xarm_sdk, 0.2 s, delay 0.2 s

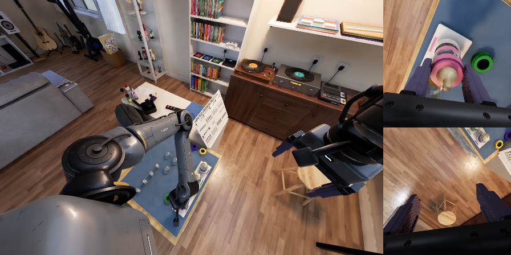R 461 47 1424, 0 0 -100, 0 100 0, 94. L 166 159 889, 0 -1 -100, -76 65 0, 52. Base. Camera 191 66 1737, 25 53 -81, 91 -42 0
right.set_servo_cartesian([460.8, 47.2, 1424.2, -180.0, 0.0, -180.0])
right.set_gripper_position(850)
left.set_servo_cartesian([166.1, 158.6, 888.5, -179.8, -0.3, -130.4])
left.set_gripper_position(471)
base.move(0.0, 0.0, 0.0)

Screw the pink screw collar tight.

right.set_servo_cartesian([460.8, 47.2, 1424.4, -180.0, 0.0, -180.0])
left.set_servo_cartesian([166.1, 158.6, 888.4, -179.7, -0.1, -130.5])
left.set_gripper_position(579)
base.move(-0.2, -0.2, 0.0)
